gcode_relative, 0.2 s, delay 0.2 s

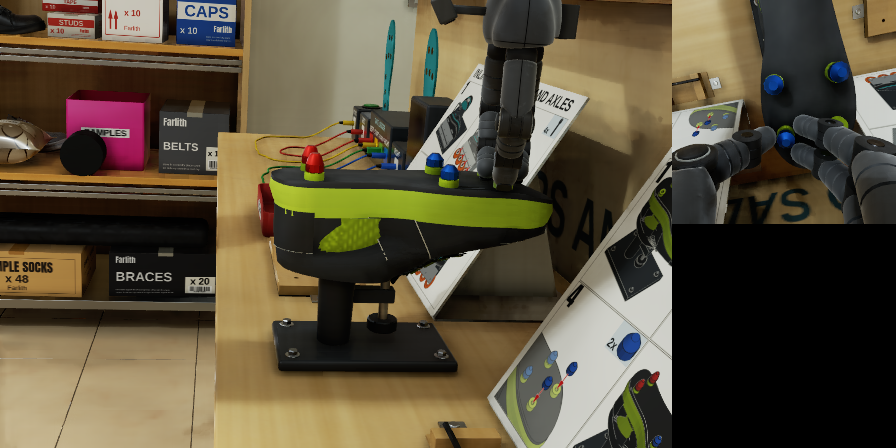R 751 -171 210, 0 0 -100, 25 97 0, 15, tips 0 -19 176, 15 18 178, -15 18 178. Base. Camera 473 -968 359, 14 96 -26, 99 -13 7

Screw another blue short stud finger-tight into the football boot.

G91 G1 X0.5 Y0.0 Z-0.6 A0.1 B-0.2 C21.4 S15.1
